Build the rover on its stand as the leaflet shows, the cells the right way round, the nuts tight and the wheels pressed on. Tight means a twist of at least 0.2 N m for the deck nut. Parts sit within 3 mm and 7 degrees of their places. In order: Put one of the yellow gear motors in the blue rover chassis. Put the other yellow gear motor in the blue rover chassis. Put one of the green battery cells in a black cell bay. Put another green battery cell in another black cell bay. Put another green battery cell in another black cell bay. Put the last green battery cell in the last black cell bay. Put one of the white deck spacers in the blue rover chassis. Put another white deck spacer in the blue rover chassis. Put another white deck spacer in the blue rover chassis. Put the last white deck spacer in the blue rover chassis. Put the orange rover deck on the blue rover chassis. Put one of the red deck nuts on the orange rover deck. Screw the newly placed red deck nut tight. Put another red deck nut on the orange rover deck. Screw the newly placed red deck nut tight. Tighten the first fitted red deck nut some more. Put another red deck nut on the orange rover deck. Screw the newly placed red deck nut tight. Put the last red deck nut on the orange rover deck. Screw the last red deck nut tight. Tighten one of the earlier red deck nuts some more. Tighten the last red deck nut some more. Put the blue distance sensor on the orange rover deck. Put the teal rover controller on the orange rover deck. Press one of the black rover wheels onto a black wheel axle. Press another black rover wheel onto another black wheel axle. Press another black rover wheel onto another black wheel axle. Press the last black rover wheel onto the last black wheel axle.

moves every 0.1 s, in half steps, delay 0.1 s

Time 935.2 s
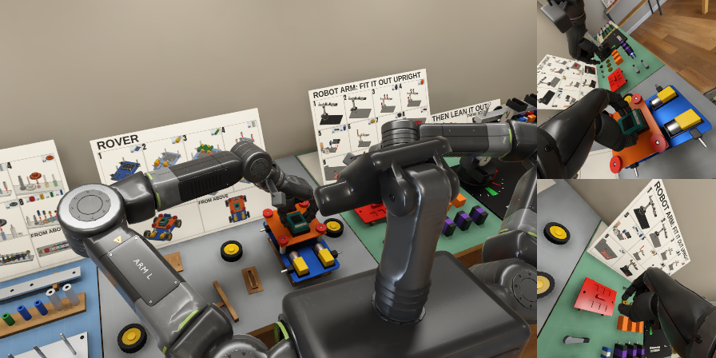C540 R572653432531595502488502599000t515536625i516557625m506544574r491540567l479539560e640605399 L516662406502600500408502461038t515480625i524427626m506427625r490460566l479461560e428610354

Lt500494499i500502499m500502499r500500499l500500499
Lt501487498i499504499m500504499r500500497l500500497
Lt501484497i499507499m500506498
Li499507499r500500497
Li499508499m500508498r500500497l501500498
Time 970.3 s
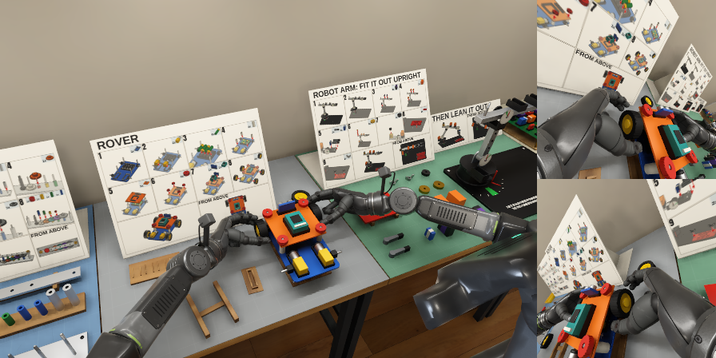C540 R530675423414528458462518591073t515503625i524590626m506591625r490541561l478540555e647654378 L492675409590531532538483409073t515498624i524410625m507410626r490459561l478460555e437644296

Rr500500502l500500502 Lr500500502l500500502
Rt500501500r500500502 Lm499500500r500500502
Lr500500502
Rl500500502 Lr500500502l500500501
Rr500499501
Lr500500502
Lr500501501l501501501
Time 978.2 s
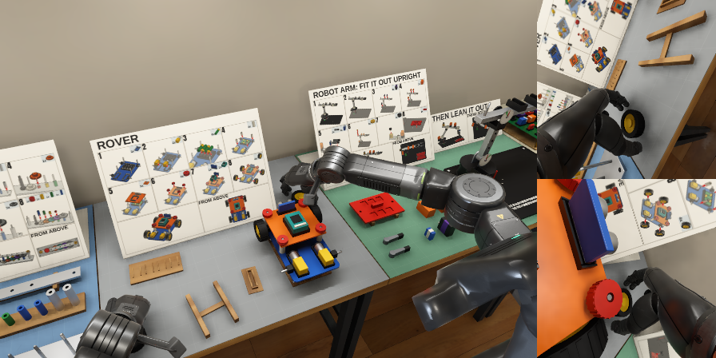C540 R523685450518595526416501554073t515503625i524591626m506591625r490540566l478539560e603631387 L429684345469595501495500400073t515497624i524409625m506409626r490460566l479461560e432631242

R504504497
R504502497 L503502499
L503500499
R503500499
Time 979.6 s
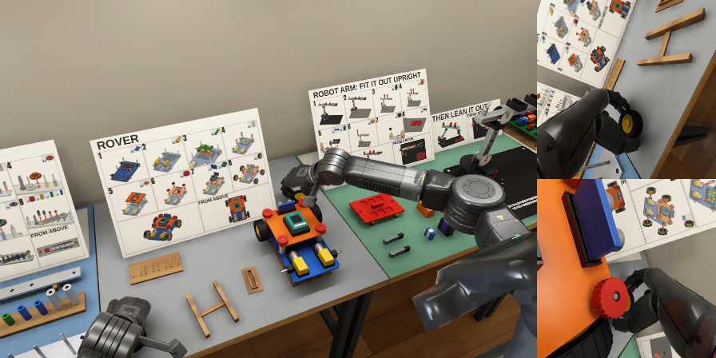C540 R523686450518595526416501554061t515509625i523588625m506582625r490540566l478539560e604632387 L429685345469595502495500400057t516489624i523417625m506419626r490460566l479461560e432631242

Ri500495500m500495500 Lt499496500i500505500m500506500
Rt500504500i501495500m500495500 Lt500501500i500505500m500500499
Rt500499500i501495500m500500499 Li500505500
Ri501495500 Lt500499500i501500500m500501499
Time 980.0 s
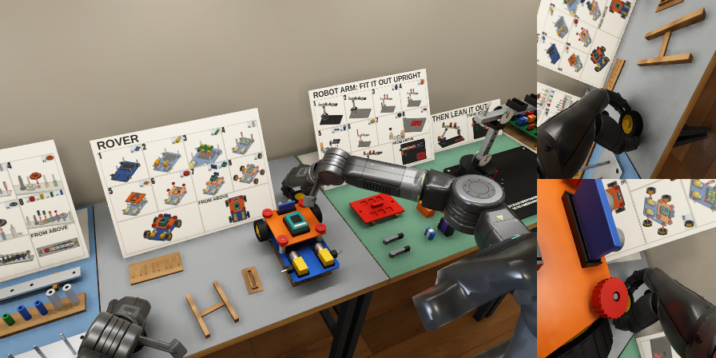C540 R523686450518595526416501554055t515512625i523584625m506578626r490540566l478539560e604632387 L429685345469595502495500400052t515488625i523421625m506422626r490460566l479461560e432631242

Ri500495500 Lt500489499i500503500m500506499r500500499l500500499
Ri500495500 Lt501480497i500507499m500510498r500500497l500500497
Ri500495500m500501500 Lt502475495i499511498m500512497l501500497
Ri500495500 Lt501477496m500512497r500500497
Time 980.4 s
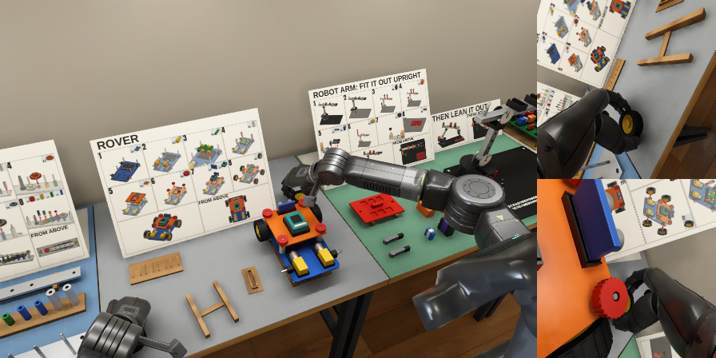C540 R523686450518595526416501554055t515510625i524581625m506579625r490540566l478539560e604632387 L429685345469595502495500400050t515487624i524422625m506422625r490460565l479461558e432631242

Ri500495500 Lt501477496i499513498m500514497r500500497l501499498
Ri500495500 Ll500500498
Ri500495500 Lr500500497l500500498
Ri500495500 Li499512498r500500497l500500498
Rt500501500i500499500
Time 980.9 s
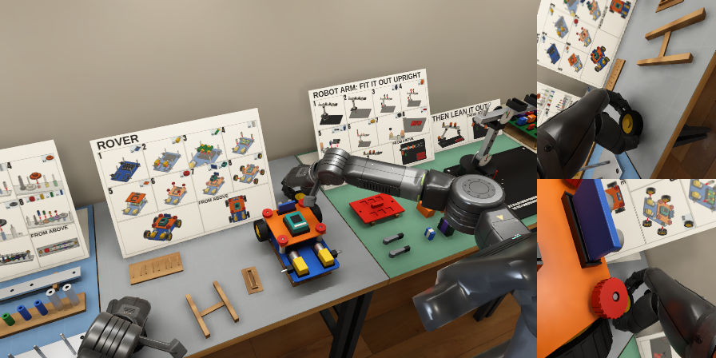C540 R523686450518595526416501554054t515510625i523578625m506580625r490540566l478539560e604632387 L429685345469595502495500400048t515486624i524423625m506423625r490460560l479461554e432631242

Rt500510499i500496499m500496500r500500499l501500499 Lr500499497l500499498
Rt501519498i499492499m500492499r500500497l501500497 L503496499
R503498499t501524496i499488498m500490498
R504496500i499487498r500500497 L503494499r499499499l500499499
Rt501523496i499484498m500488497r500500497l500500498
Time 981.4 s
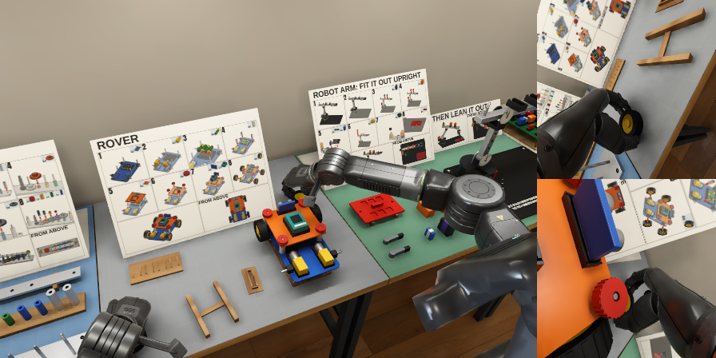C540 R523686450518595526416501554049t515514624i523578625m506578625r490540563l479539557e604632387 L429685345469595501495500400048t515486624i524423625m506423625r490459557l479460552e432631242

R504494500t501522496l500500498 L501494498
R502494496r500500497l500501498 L501494498r500498499l500499499
Rr500500497l501501498
hold
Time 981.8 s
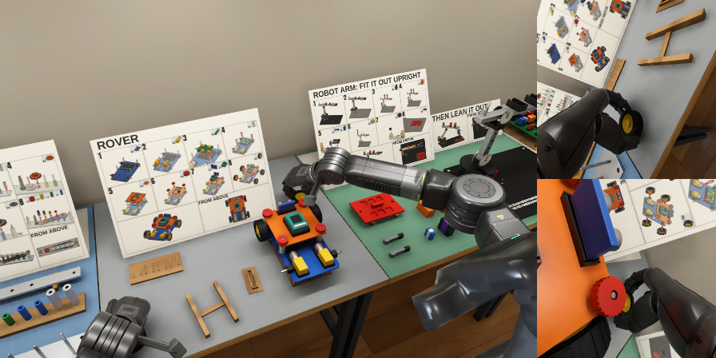C540 R523685450518595526416501554048t515514624i524577626m506577625r491540560l479540555e604631387 L429684345469595501495500400048t515486624i524423625m506423625r490458556l478458551e432631242

Rt502524496r500501498l500501498
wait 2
R503492499r499501498l500501498 L504492500
R503486499 L504486500
R504478500 L503476499
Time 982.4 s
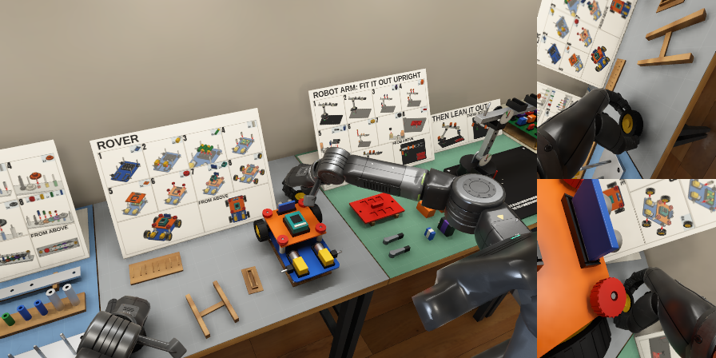C540 R523685450518595526416501554048t515513624i524577626m506577625r490541557l479541552e604631387 L429684345469595501495500400048t515486624i524423625m506423625r490457556l478458551e432631242

R505472498r500502499 L501468498
R506466496 L504466500
R507464495499500502500 L510466503501500498500
R515466492491504509500 L520470505502496487500
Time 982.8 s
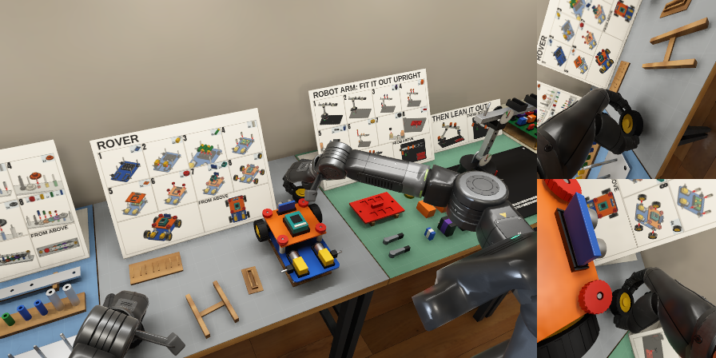C540 R523680449518595526416501554048t515513624i524577626m506577625r490543556l478542551e604629387 L429679345469595502495500400048t515486624i524423625m506423625r490457556l478458551e432631242

R526468488483508516500 L526472510505494476500
R537470482478512523500 L535476515504492469500
R541472475476512526500 L541480517504490464500
R543474474476512526500 L544480519504490464500
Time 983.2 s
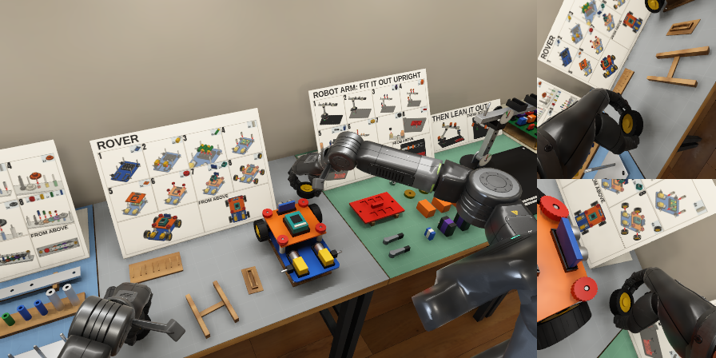C540 R527674447510598517419498558048t515513624i524577626m506577625r490543556l478542551e611628387 L434674347482598503499503400048t515486624i524423625m506423625r490457556l478458551e432630243

R543476476476512526500e563502497 L542482518506490465500
R543474476476512526500 L542482518506490465500
R542472473476512526500 L541482517506490465500
R544474472474512525500 L542484518505490462500
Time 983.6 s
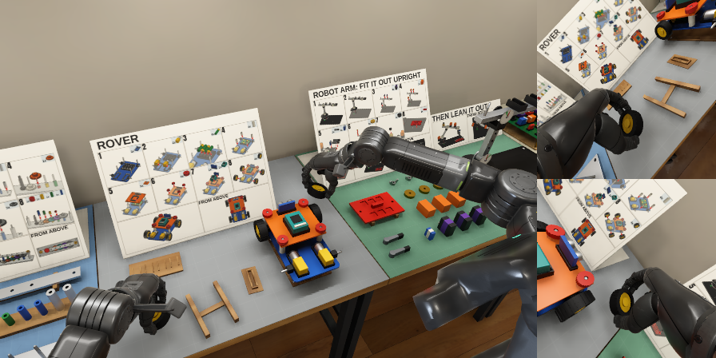C540 R533671442495600503424494564048t515513624i524577626m506577625r490543556l478542551e625628387 L442672350503600505506505400048t515486624i524423625m506423625r490457556l478458551e431629246

R546472473474512525500 L542484518505492462500
R546474478474512525500 L544486519506492465500
R545474480476512526500 L544484519506490465500
R544478479476512526500 L544484519506490465500
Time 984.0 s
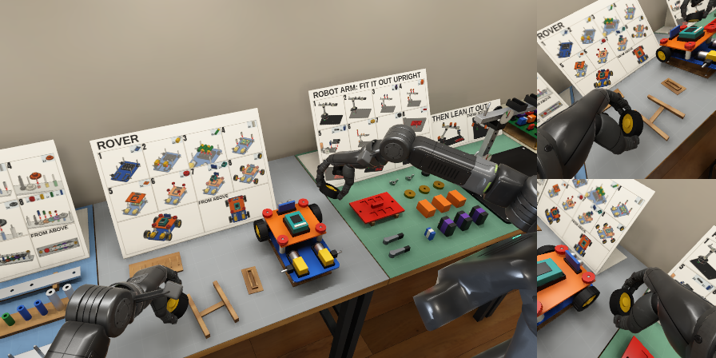C540 R541665436475596486431493572048t515513624i524577626m506577625r490543556l478542551e637631384 L452668355530595510514506401048t515486624i524423625m506423625r490457556l478458551e431629248

R540482477476510526500 L542484518504490464500
R534490470477510525500t503524495 L542488518504492464500
R526498464478510523500 L541494515505492467500
R520506459479510521500e547514476 L541500515506492469500
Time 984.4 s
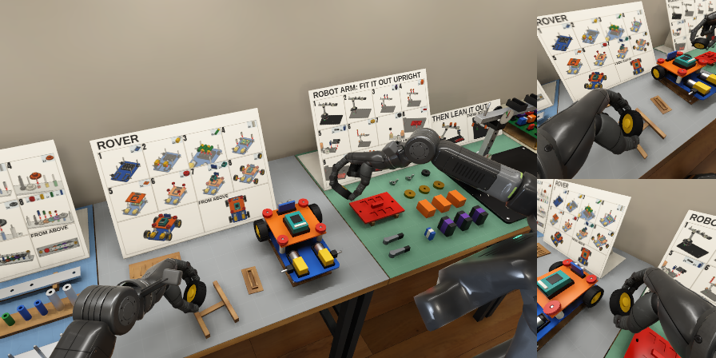C540 R548661431457587474439493579048t515513624i524577626m506577625r490543556l478542551e648634380 L461666359551585515522504402048t515486624i524423625m506423625r490457556l478458551e431630249

R515514456479510521500 L543504516504492473500
R510518456481510522500 L543508516503494475500e497498516
R508522455481508522500 L543510516503494475500
R508522455482508520500 L543512516505492476500
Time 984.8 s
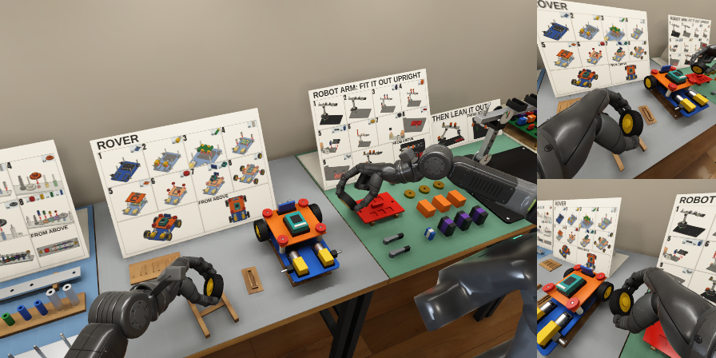C540 R550663423443575467445496584048t516514624i524577626m506577625r490543556l478542551e657638375 L469666362565573520527502404048t515486624i524423625m506423625r490457556l478458551e430630252

R506520454482508520500 L545514517503492475500
R506520452482510520500 L545514517503494475500
R506520452482510520500 L542512518503494475500
R505522453482510520500 L543514516503494475500
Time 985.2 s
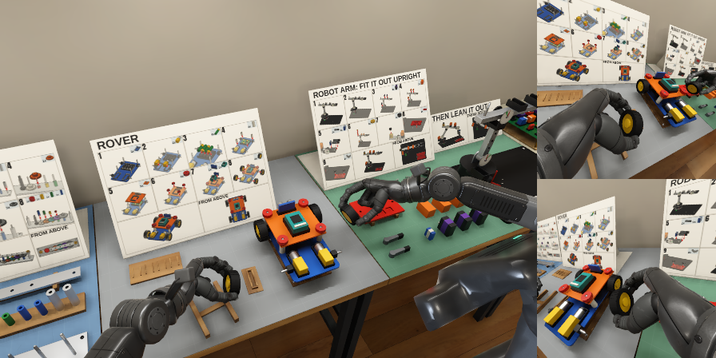C540 R551667414432562462451499587048t516514624i524577626m506577625r490543556l478542551e664641370 L478669366576561525532499405048t515486624i524423625m506423625r490457556l478458551e430631255

R504520455482508520500 L544514515503492475500
R504520455481508522500 L543514516503492475500
R506518454481508522500 L541510517505494476500
R506520456481510522500 L539512516505494476500
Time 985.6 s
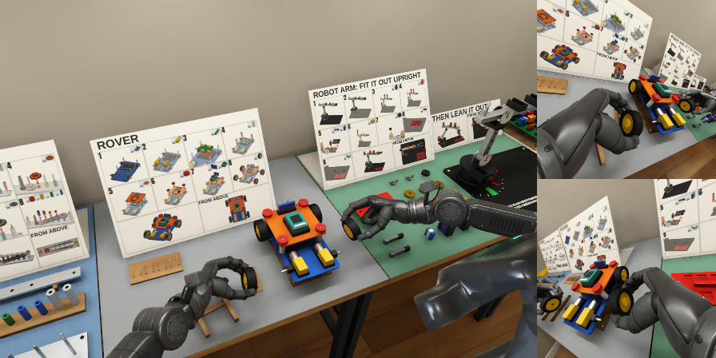C540 R551670405422547460456504590048t516514624i524577626m506577625r490543556l478542551e669644365 L487671370584546529536495407048t515486624i524423625m506423625r490457556l478458551e429633260

R506518461482510518500 L536512513504494478500
R499516466488506512500e509498491 L535510510502494483500
R493510472495502506500 L531506508501498489500
R487504481498500504500 L525500508
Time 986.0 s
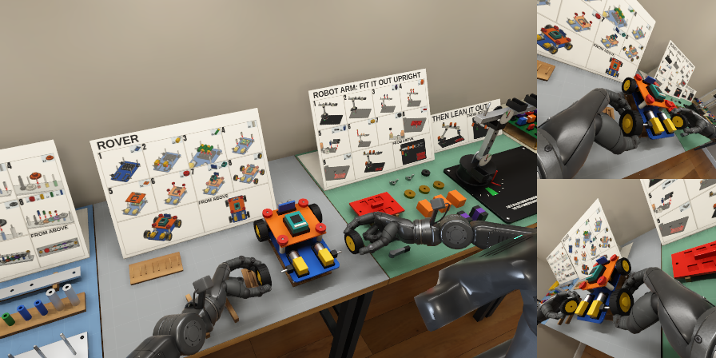C540 R552674397414532460461510592048t516514624i524577626m506576625r490543556l478542551e673646362 L494674373588533533538491408048t515486624i524423625m506423625r490457556l478458551e430636266

R485504486 L518504504500500500500
R488498492t501524496 L512500503
R495498493 L508500502
R498496495 L504500500
